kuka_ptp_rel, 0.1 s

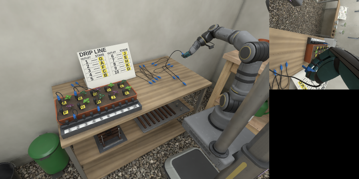R joints 37 1 19 96 48 83 -161, 462 19 1119, 67 22 -71, -47 86 -18, 8, tips 13 27 104, 19 47 106, 3 49 105. Torso joints 504. Base. Camera -227 688 1544, 71 -31 -63, -40 -92 0

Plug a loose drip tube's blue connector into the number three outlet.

PTP_REL {A1 -0.09, A2 -1.54, A3 -0.48, A4 -0.40, A5 2.86, A6 -0.32, A7 0.67}
GRIP(0.0)
